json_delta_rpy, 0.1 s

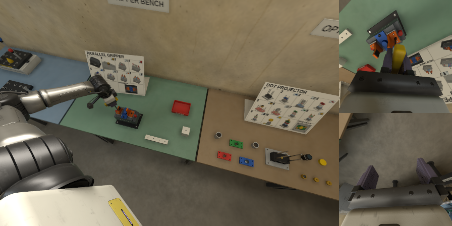R 367 -455 408, 0 0 -100, 0 -100 0, 94. L 257 581 221, 0 1 -100, 17 99 1, 17. Base. Head 45 64. Camera 204 44 941, 31 31 -90, 71 -71 0

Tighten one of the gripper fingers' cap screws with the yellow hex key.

{"left": {"position": {"x": -0.4, "y": 0.6, "z": -0.1}, "rotation": {"roll": -0.2, "pitch": 0.3, "yaw": -13.1}, "grip": 0.08}}
